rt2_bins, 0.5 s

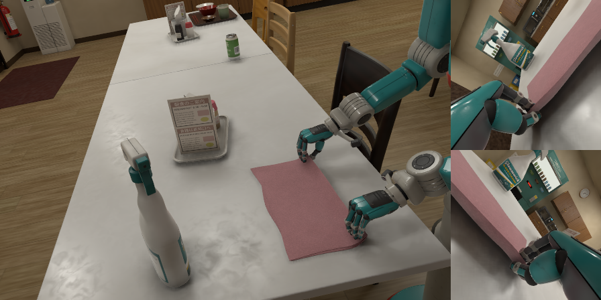R 327 -175 21, 43 1 -90, 90 3 43, 0, tips 10 17 82, 13 28 81, 2 27 83, -8 28 81, -18 30 72. L 318 68 20, 43 1 -90, -90 -2 -43, 0, tips 10 -18 82, 13 -28 81, 4 -28 82, -8 -29 81, -18 -30 72. Camera 541 549 531, -4 -85 -52, -98 14 -15

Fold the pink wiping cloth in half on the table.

0 125 128 129 128 128 128 67 127 106 131 129 157 132 128 156 129 128 150 128 127 150 128 126 128 129 128 126 128 79 127 152 132 129 99 133 127 103 130 128 104 128 127 107 128
